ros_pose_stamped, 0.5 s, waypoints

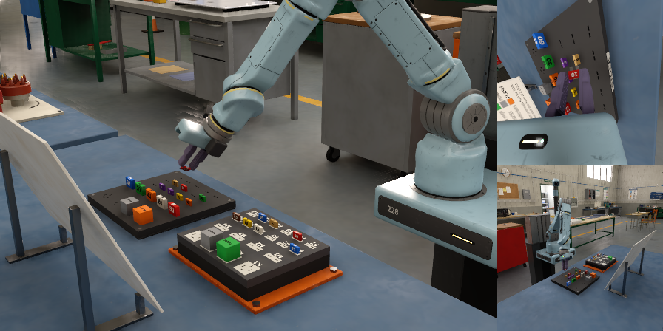R 537 -315 69, 40 -46 -79, -87 7 -48, 18. Base. Camera 1204 792 537, -56 -75 -35, -80 60 -2
pose: {position: {x: 0.5369, y: -0.3146, z: 0.0691}, orientation: {x: -0.602, y: 0.730, z: -0.322, w: 0.011}}
gripper: {position: 0.0179}
base: {forward: 0.0000, left: 0.0000, turn_left: 0.000}

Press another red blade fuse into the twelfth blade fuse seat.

pose: {position: {x: 0.5462, y: -0.2131, z: 0.0816}, orientation: {x: -0.395, y: 0.885, z: -0.211, w: 0.131}}
gripper: {position: 0.0000}
base: {forward: 0.0000, left: 0.0002, turn_left: 0.000}
